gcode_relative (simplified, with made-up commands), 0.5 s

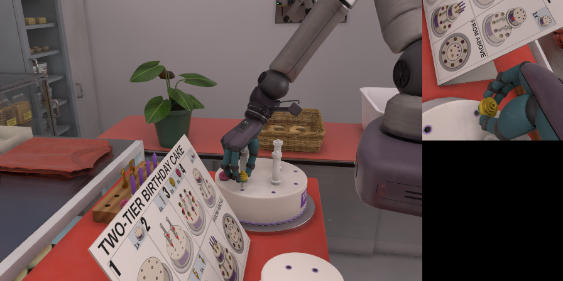R 427 -55 137, 0 0 -100, 46 89 0, 22, tips 15 28 124, 24 65 126, 6 65 125, -10 43 56, -22 41 51. Base. Camera 107 727 539, 43 -83 -35, -89 -45 -2

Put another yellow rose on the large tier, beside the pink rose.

G91 G1 X-0.2 Y-0.6 Z-11.6 A0.0 B0.0 C0.0 S7.3
